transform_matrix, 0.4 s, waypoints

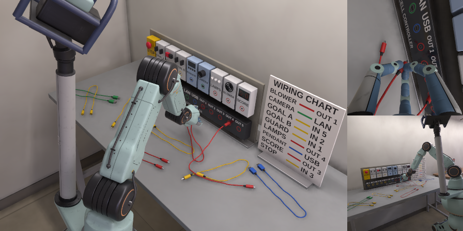R 542 359 74, 68 41 -61, 70 -59 39, 4, tips 0 -13 145, 3 2 141, -11 7 145. Base. Camera -272 -687 1044, 45 67 -59, 83 -56 -1
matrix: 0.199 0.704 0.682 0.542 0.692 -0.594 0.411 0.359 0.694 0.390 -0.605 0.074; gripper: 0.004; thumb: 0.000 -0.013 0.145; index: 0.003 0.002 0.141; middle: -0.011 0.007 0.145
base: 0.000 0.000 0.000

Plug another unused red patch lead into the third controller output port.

matrix: 0.384 0.512 0.769 0.553 0.608 -0.767 0.207 0.320 0.695 0.388 -0.605 0.083; gripper: 0.000; thumb: 0.000 -0.002 0.139; index: -0.001 -0.001 0.138; middle: 0.000 -0.004 0.137
